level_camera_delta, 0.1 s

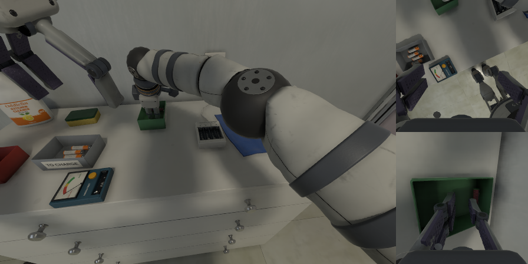R -166 291 465, -18 85 50, -10 -52 85, 24. L -173 99 195, 7 98 20, 95 0 -31, 120. Camera 329, 0 65 76, 100 0 0

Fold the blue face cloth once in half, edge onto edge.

R505469498500500500500 L500500500
